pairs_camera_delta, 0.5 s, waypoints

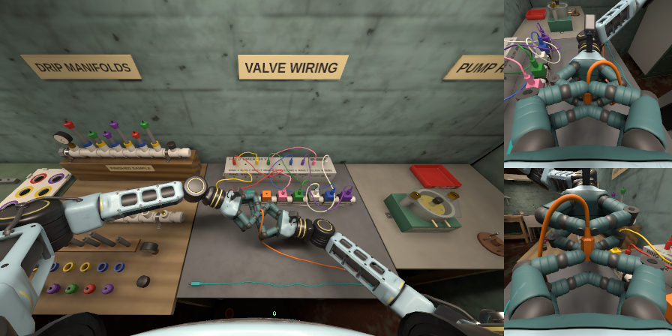R 7 164 558, -98 -20 9, 21 -74 64, 3, tips 19 -10 106, 19 10 106, -19 4 109, -19 -5 109. L 28 153 537, 88 41 22, -18 74 -65, 0, tips 18 7 107, 19 -7 107, -19 -5 108, -19 5 108. Base. Head 0 49. Camera 649, 0 -66 -75

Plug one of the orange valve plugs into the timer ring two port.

R: position x=+2 y=+1 z=+0 rotation rx=-0.6 ry=+2.3 rz=-2.0 grip=-3 thumb thumb_x=+0 thumb_y=+14 thumb_z=-12 index index_x=+0 index_y=-20 index_z=-21 middle middle_x=+0 middle_y=-23 middle_z=-28 ring ring_x=+0 ring_y=+23 ring_z=-28 | L: position x=+0 y=+0 z=+0 rotation rx=+0.0 ry=-0.1 rz=+0.1 thumb thumb_x=+0 thumb_y=-7 thumb_z=-5 index index_x=+0 index_y=+11 index_z=-9 middle middle_x=+0 middle_y=+12 middle_z=-10 ring ring_x=+0 ring_y=-12 ring_z=-10 | base forward=+0 left=+0 turn_left=+0.0 | head pan=-0.7 tilt=+0.1
